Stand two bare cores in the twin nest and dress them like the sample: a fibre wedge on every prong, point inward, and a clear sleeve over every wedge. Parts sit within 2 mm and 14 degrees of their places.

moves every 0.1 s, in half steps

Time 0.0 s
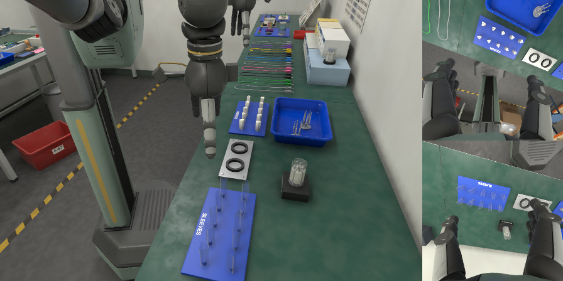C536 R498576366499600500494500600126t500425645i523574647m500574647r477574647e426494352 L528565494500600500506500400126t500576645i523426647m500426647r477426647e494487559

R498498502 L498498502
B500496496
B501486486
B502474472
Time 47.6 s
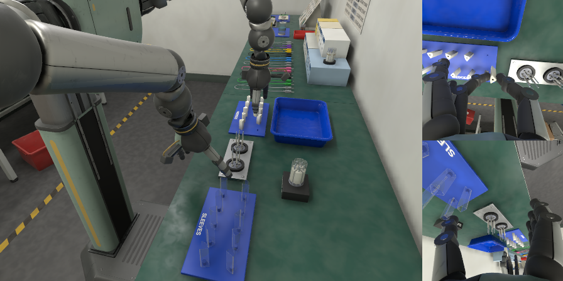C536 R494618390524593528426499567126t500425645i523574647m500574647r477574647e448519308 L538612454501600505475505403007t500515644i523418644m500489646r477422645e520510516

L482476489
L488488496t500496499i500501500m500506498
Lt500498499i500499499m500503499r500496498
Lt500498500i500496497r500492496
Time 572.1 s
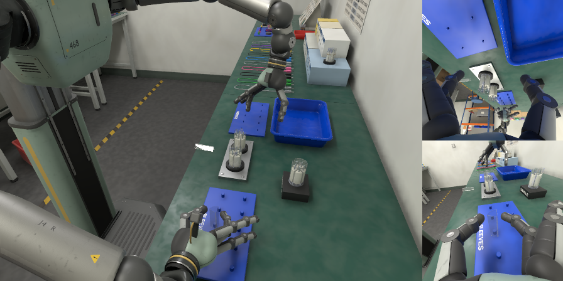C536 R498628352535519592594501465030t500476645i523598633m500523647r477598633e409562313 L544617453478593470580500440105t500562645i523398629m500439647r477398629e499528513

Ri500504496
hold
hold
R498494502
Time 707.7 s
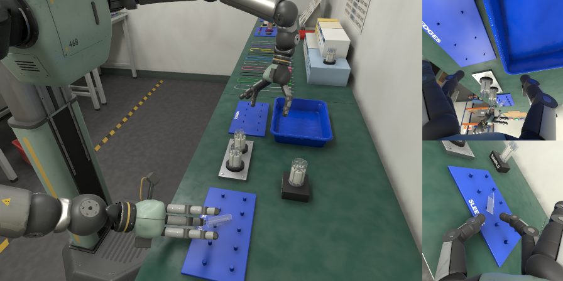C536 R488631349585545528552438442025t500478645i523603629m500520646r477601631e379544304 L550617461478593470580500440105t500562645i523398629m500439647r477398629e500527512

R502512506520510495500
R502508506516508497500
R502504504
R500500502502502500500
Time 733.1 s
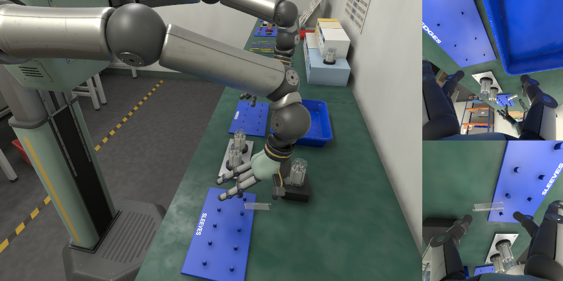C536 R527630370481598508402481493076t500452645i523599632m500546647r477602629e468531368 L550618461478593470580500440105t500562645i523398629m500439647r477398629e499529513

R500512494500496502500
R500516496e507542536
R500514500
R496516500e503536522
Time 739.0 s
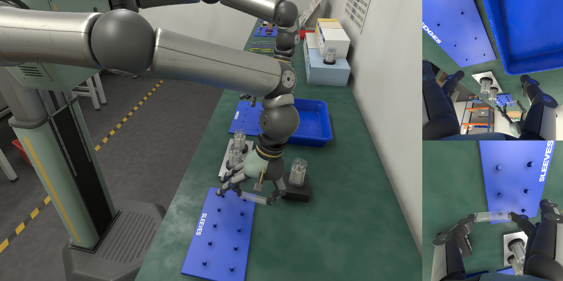C536 R525630369485599505406484529058t500460645i523587641m500536647r477588640e465531358 L550618461478593470580500440105t500562645i523398629m500439647r477398629e499528513

R484498501492534500500
R484498499492534500500
R486498499492534500500
R488496500492534502500e500500502
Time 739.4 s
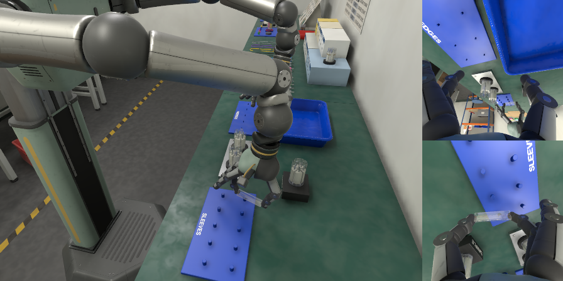C536 R522630369486599503416487553058t500460645i523587641m500536647r477588640e463532354 L550618461478593470580500440105t500562645i523398629m500439647r477398629e499528513

R488496500492534502500
R490496500492534500500e502494506
R488498500492534500500
R486504499492534500500
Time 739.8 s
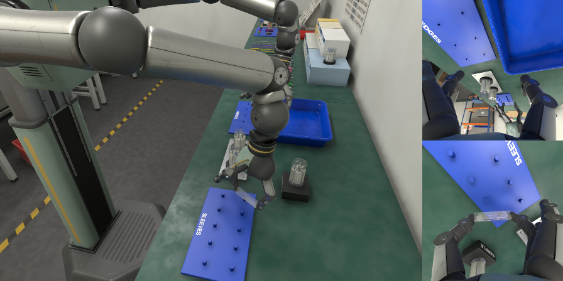C536 R521629369486599500433490574058t500460645i523587641m500536647r477588640e463530353 L550617461478593470580500440105t500562645i523398629m500439647r477398629e499528513

R488504498492534498500
R490496498492534498500e500500498
R488496500492536498500e500492502
R488498500492536498500
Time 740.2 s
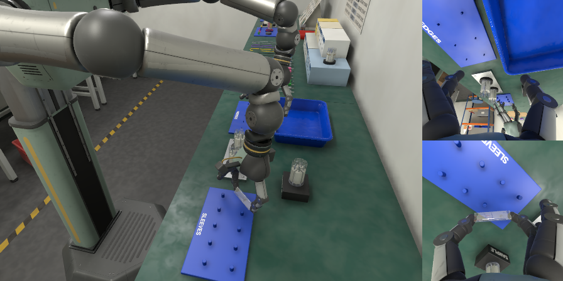C536 R519630368486599499452495588058t500460645i523587641m500536647r477588640e462529351 L550617461478593470580500440105t500562645i523398629m500439647r477398629e499528513

R488500498492534498500
R488498498492534498500e502500504
R488498498492534500500e502492508 Le502506490
R488498502492534498500
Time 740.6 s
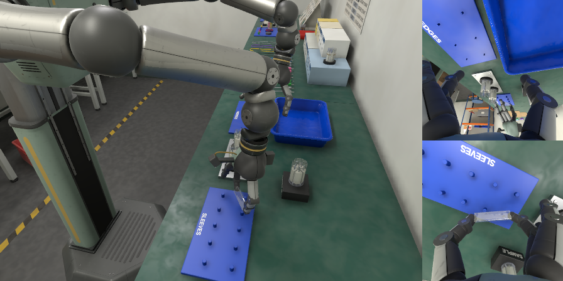C536 R517630368487599496481502598058t500460645i523587641m500536647r477588640e461528351 L550617461478593470580500440105t500562645i523398629m500439647r477398629e499528513

R486500502492534498500
R490494500494534496500e500496500
R486500499494534496500e500492504 Le502504490
R488500498492534496500
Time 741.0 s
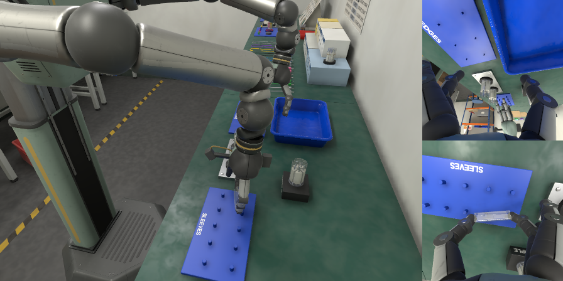C536 R515630368487599493507507599058t500460645i523587641m500536647r477588640e460527349 L550617461478593470580500440105t500562645i523398629m500439647r477398629e499528513

R488500500492534496500
R492494500492534496500
R486498500492534498500e502500506
R488498500494534496500e502490508
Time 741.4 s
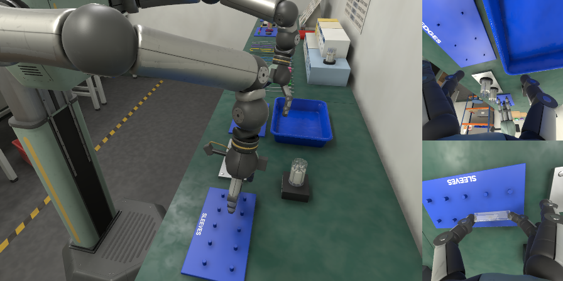C536 R513630368488599491533513594058t500460645i523587641m500536647r477588640e460527348 L550618461478593470580500440105t500562645i523398629m500439647r477398629e499529513

R488496500494534496500
R488496500492536496500
R488500498492534494500
R490500498494534494500e500498500
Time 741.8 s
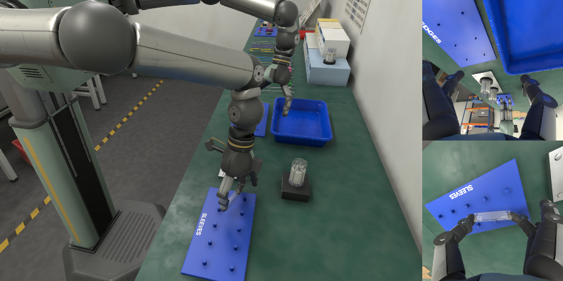C536 R511630368488599488557516581058t500460645i523587641m500536647r477588640e459527347 L550618461478593470580500440105t500562645i523398629m500439647r477398629e499529513

R488500500494534494500e502490506
R488498500492534494500
R486498500492534494500
R488500500494534494500e504500504
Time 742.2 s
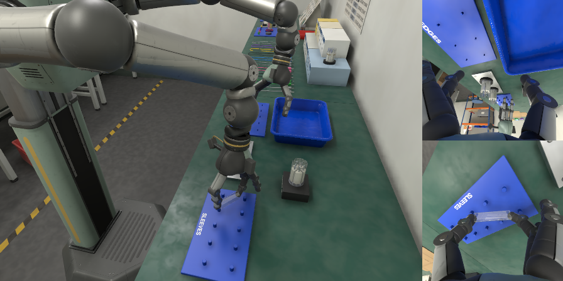C536 R509630367489598486576517562058t500460645i523587641m500536647r477588640e459526347 L550618461478593470580500440105t500562645i523398629m500439647r477398629e499529513

R488500498494534496500e506490510
R490502498492534494500
R488506500492534494500
R490504500494534492500e500506502
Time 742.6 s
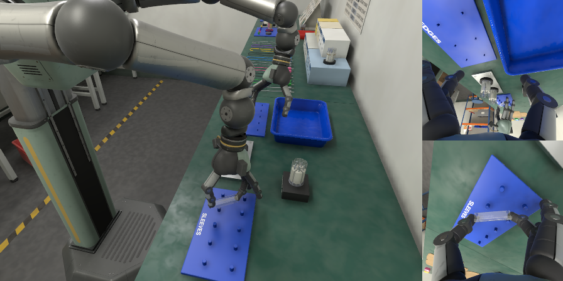C536 R507631367489598483590517539058t500460645i523587641m500536647r477588640e459525347 L550618461478593470580500440105t500562645i523398629m500439647r477398629e499528513

R488506500494534492500
R490504500494528494500e504500508
R494504500496518496500
R494506500e506498512
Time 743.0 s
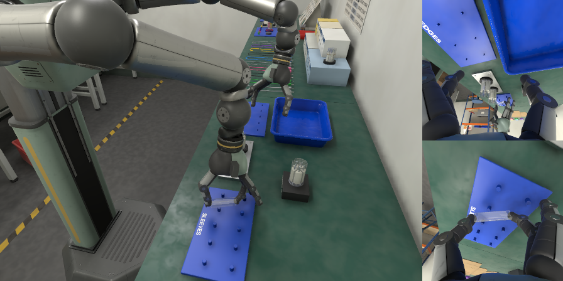C536 R506632367490598481597514519057t500460645i523587641m500536647r477588640e459525348 L550617461478593470580500440105t500562645i523398629m500439647r477398629e499529513

R496508498500502500500
R498502498
hold
hold
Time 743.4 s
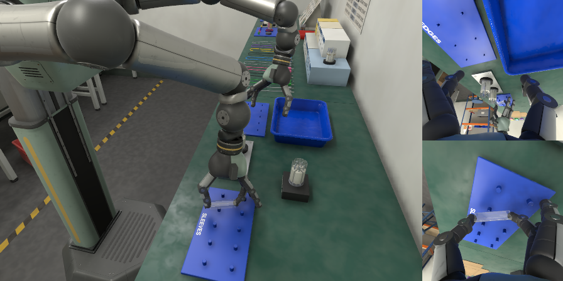C536 R505633367490598481597514518057t500460645i523587641m500536647r477588640e459524348 L550618461478593470580500440105t500562645i523398629m500439647r477398629e499529513

hold
hold
hold
hold
hold
R500498500
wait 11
R498502502498500498500
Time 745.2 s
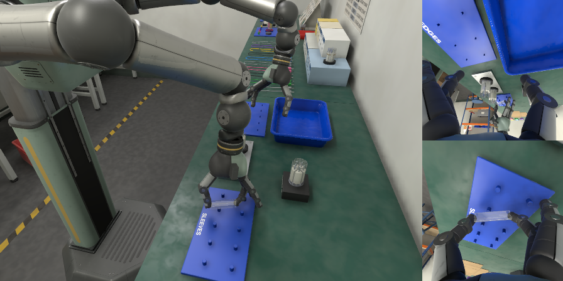C536 R506633367490598481597514519057t500460645i523587641m500536647r477588640e459525348 L550618461478593470580500440105t500562645i523398629m500439647r477398629e499529513

R498506502496498494500
R498508502494498494500
R496506502494500494500
hold
